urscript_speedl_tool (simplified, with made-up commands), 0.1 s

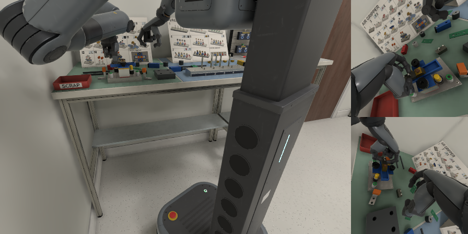R -119 117 916, -1 100 0, -92 -1 40, 21, tips 17 21 108, 26 72 109, 6 44 75, -13 40 67. L -271 176 827, 0 100 0, 40 0 -92, 4, tips 17 -32 107, 25 -62 108, 6 -45 63, -14 -42 57. Base. Camera 1104, 0 48 88, 100 -1 0

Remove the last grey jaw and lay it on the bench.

right: speedl(in_tool([0.000, 0.000, 0.000, 0.00, 0.00, 0.00]), a=5)
right: rq_move(201)
right: set_thumb([0.000, 0.000, 0.000])
right: set_index([0.000, 0.000, 0.000])
right: set_middle([0.000, 0.000, 0.000])
right: set_ring([0.000, 0.000, 0.000])
left: speedl(in_tool([0.000, 0.000, -0.010, 0.00, 0.00, 0.00]), a=5)
left: rq_move(255)
left: set_thumb([0.000, 0.000, 0.000])
left: set_index([0.000, 0.000, 0.000])
left: set_middle([0.000, 0.000, 0.000])
left: set_ring([0.000, 0.000, 0.000])
set_base([0.000, 0.000, 0.00])
